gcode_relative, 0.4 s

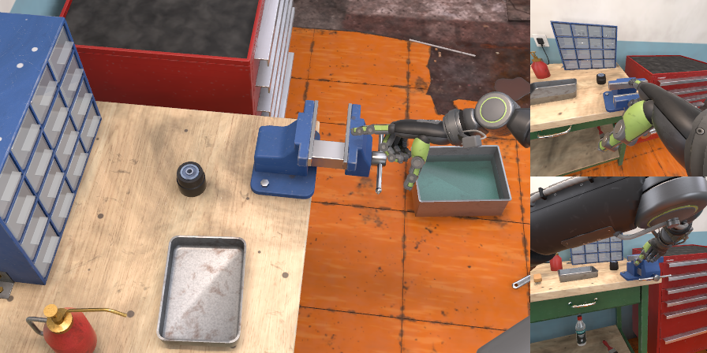R 526 -225 1041, -6 64 -77, 98 18 8, 71, tips 16 -2 113, 28 132 87, 5 40 86, -12 37 84, -23 36 77. Camera 95 349 2057, 45 -32 -83, -61 -80 -3

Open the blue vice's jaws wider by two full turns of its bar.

G91 G1 X-24.4 Y-62.0 Z-54.2 A11.0 B-4.7 C-1.6 S71.6
